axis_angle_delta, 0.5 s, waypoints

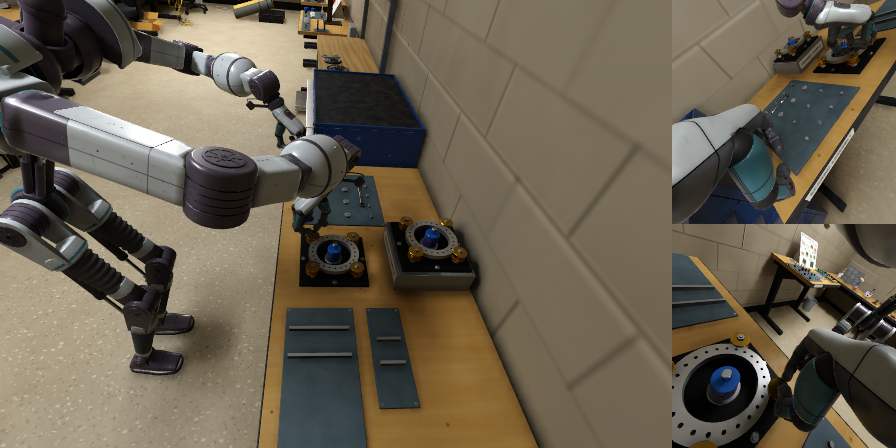R 680 -97 858, 7 -7 -100, -90 -44 -3, 0, tips 25 42 134, 28 69 135, 9 55 81. L 604 294 904, 0 0 -100, -91 42 0, 9, tips 24 -37 133, 27 -79 135, 8 -54 93. Base. Camera 655 -836 1554, 10 74 -66, 99 -6 8

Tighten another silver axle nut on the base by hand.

right position: 0.0 0.0 -0.2; rotation: -0.53 -0.81 0.26 2.0; gripper: 0.1; thumb: 0.1 0.4 -0.2; index: 0.1 -0.2 -0.1; middle: 0.0 0.0 0.0
left position: -0.1 0.1 0.1; rotation: 0.77 0.63 -0.13 0.1; gripper: 0.9; thumb: 0.0 0.1 0.0; index: 0.0 -0.1 0.0; middle: 0.0 0.0 0.0
base: -0.1 0.0 0.0
